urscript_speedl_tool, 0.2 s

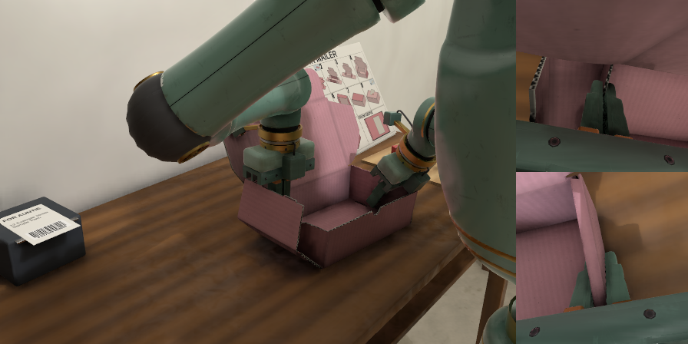R 224 438 928, -35 84 42, 77 0 64, 9. L 33 406 802, 0 100 0, 79 0 61, 2. Base. Camera 463, 0 38 92, 100 0 0

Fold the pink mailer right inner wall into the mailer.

speedl(in_tool([-0.005, 0.000, 0.006, 0.00, 0.00, 0.00]), a=5) # right
rq_move(237) # right
speedl(in_tool([0.000, 0.000, 0.000, 0.00, 0.00, 0.00]), a=5) # left
rq_move(255) # left
set_base([0.000, 0.000, 0.00])
